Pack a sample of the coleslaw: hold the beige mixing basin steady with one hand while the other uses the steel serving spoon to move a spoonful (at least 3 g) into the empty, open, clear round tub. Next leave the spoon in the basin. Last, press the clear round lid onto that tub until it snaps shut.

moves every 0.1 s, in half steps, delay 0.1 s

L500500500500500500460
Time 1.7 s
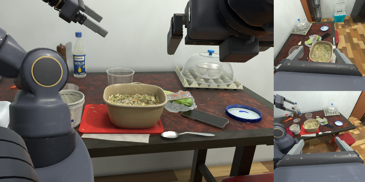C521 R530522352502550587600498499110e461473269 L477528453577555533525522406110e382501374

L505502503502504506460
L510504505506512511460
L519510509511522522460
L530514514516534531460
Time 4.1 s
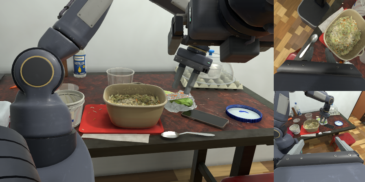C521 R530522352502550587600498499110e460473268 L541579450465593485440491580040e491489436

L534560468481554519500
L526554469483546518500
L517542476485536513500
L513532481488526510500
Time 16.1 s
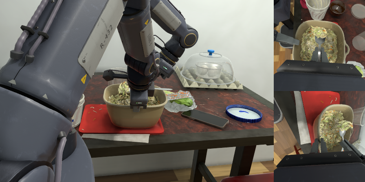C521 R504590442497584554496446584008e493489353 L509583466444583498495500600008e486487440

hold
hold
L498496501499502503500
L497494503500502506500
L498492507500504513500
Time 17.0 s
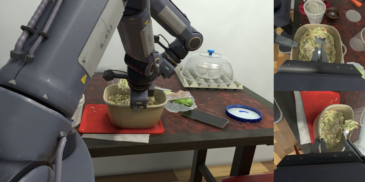C521 R504590442497584554496446584008e493489353 L509581468434575500500500600008e491490440

L491490530500516515500
L487494540501522508500
L486494549501526504500
L484496555501528502500
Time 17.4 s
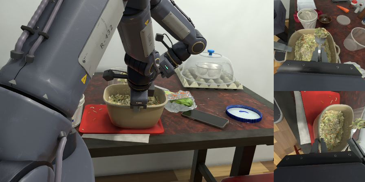C521 R504590442497584554496446584008e493489353 L507580475427568508511501599008e494493440

L484498562500530500500
L483500566500530500500
L483500571499532498500
L483500571499532498500
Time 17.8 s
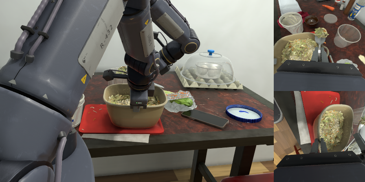C521 R504590442497584554496446584008e493489353 L504579488430567523532501595008e492493442

L483500571501532497500
L484500568501532497500
L484500570499534498500
L484500570499534498500
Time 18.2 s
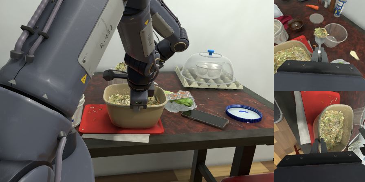C521 R504590442497584554496446584008e493489353 L501580503438569538553501585008e488491444

L485500566501530496500
L487500557501526491500
L491498543501518485500
L493496525502508474500
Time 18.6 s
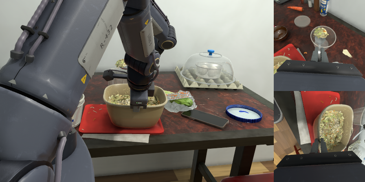C521 R504590442497584554496446584008e493489353 L499581517450571550570499572008e482490447

L495496512502500466500
L497496505503498463500
L499496503502496461500
L501494502502494461500
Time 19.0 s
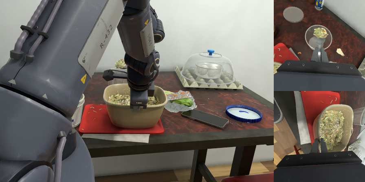C521 R504590442497584554496446584008e493489353 L498581522467579552570483569008e474485447

L499492503502494461500
L499494503502496461500
L499492503502496461500
L501492502502494461500
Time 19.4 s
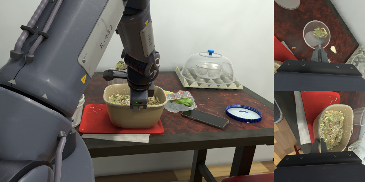C521 R504590442497584554496446584008e493489353 L498580523489584553560464571008e464481446

L499492503503494463500
L499494503503492463500
L499494504506488465500
L499496504511484467500
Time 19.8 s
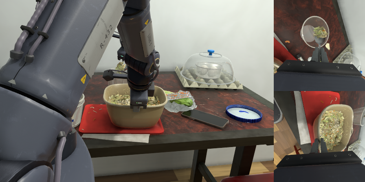C521 R504590442497584554496446584008e493489353 L498579524509584554544448573008e457478444

L499498504512484471500
L499498503509486474500
L498498501506488479500
L497502499505488484500
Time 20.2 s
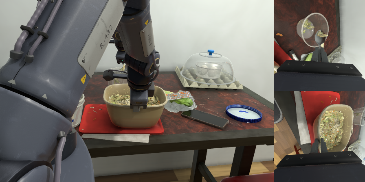C521 R504590442497584554496446584008e493489353 L498579525521577561523436573008e460477441

L499500498507486481500e607516460
L499494503509484476500
L496490508512480471500e605534467
L492494509514478470500
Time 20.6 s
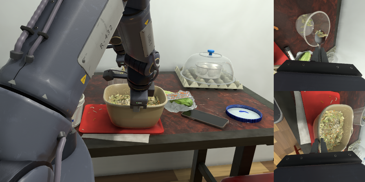C521 R504590442497584554496446584008e493489353 L499579525526571566506431572008e478480434

L494496508514480470500
L495496506512482471500
L493496504511482474500
L494496502509486481500
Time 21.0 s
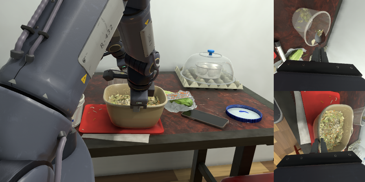C521 R504590442497584554496446584008e493489353 L498578527529559575481426565008e493487430

L496496501505492488500
hold
hold
hold
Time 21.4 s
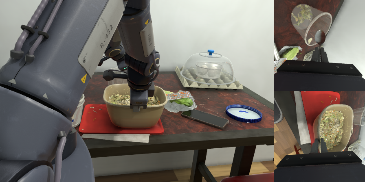C521 R504590442497584554496446584008e493489353 L497578528529553580469427560008e496490430

hold
hold
hold
L499492496497502503500
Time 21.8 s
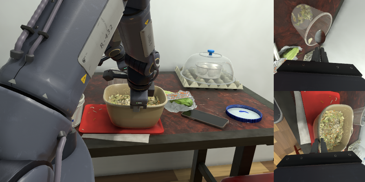C521 R504590442497584554496446584008e493489353 L497578528530553579469427561008e496490430

L499484492494506506500
L498472486487510511500
L495466485482514516500
L495474485483512514500
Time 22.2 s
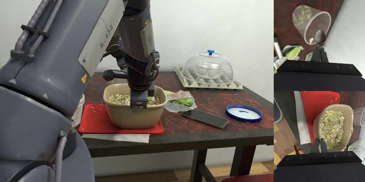C521 R504590442497584554496446584008e493489353 L497576526530559575475429565008e488483430

L497482484487508511500
L499490484490506509500
L499498484490504507500
L499492484490504507500
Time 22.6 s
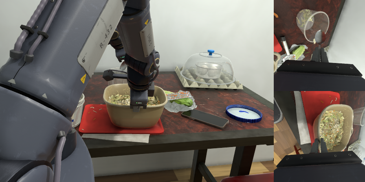C521 R504590442497584554496446584008e493489353 L497572524529569567486434574008e467475432

L501478477490506507500
L508474453485506511500
L519488429477508514500
L528500409471508513500
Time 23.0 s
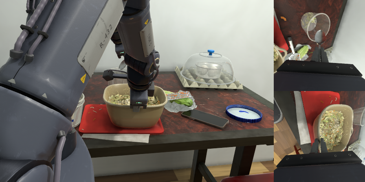C521 R504590442497584554496446584008e493489353 L497569519526576560492440580008e448473435

L529504399467506515500
L529504394465506515500
L529506392466506517500
L527506393466506517500
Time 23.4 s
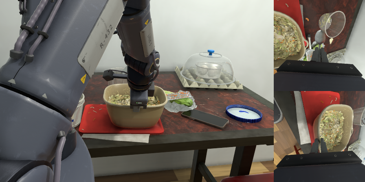C521 R504590442497584554496446584008e493489353 L502569500519589541502458591008e443471432

L528504390464506518500
L527502395466506517500
L528504397467504515500
L523518413471500513500
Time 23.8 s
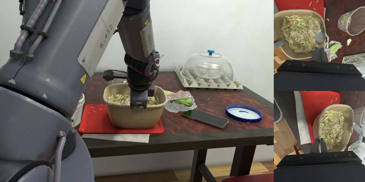C521 R504590442497584554496446584008e493489353 L507570478508598517510482598008e445472433

L517536436476494512500
L512560465486488509500
L505578490494482506500
L501582504499482504500
